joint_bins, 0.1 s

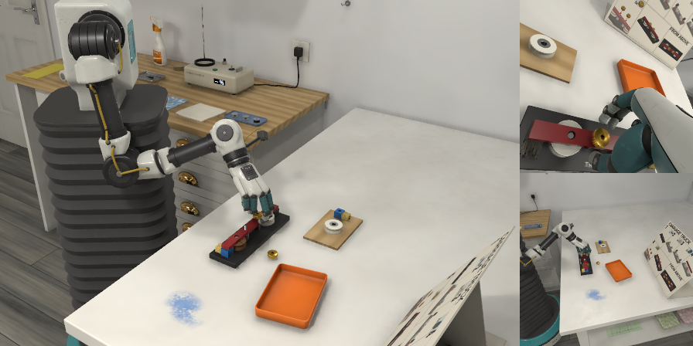R joints 2 6 109 -24 -89 52, 412 -342 64, 1 0 -100, 57 -82 1, 39, tips 15 20 125, 24 74 125, 6 74 125, -10 40 66, -22 39 60. Torso joints 441. Base. Camera 364 -1542 825, 4 88 -47, 100 -4 1

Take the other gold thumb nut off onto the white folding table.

135 124 118 117 117 148 104 128 128 128 128 128 128 128 128 128 128 128 128 128 128 128 128 128 128 128
